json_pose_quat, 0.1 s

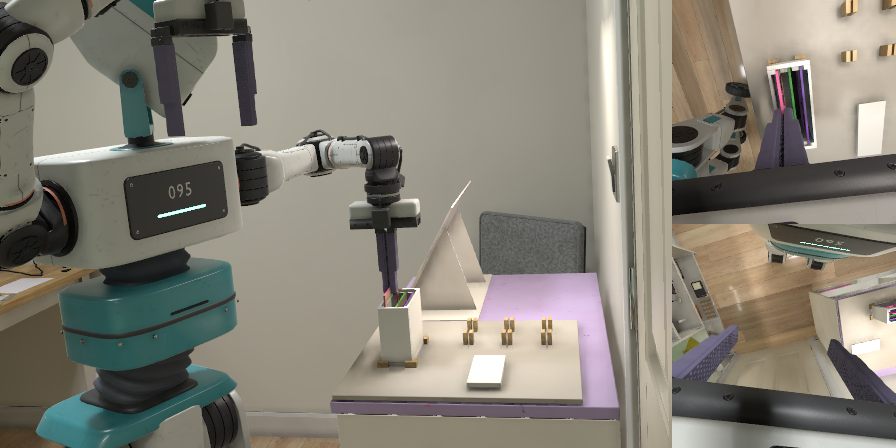R 300 -54 1348, 0 0 -100, 0 100 0, 128. L 250 407 989, 0 0 -100, 92 39 0, 2. Base. Camera 1144 -856 1396, -62 77 -18, 79 61 -9
{"right": {"position": [0.300, -0.054, 1.348], "rotation": [0.000, 0.000, 1.000, 0.000], "gripper": 0.128}, "left": {"position": [0.250, 0.407, 0.989], "rotation": [0.002, -0.553, -0.833, 0.001], "gripper": 0.002}, "base": [0.000, 0.000, 0.000]}

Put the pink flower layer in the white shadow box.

{"right": {"position": [0.300, -0.055, 1.348]}, "left": {"position": [0.250, 0.406, 0.979], "rotation": [0.001, -0.557, -0.831, 0.000], "gripper": 0.021}}
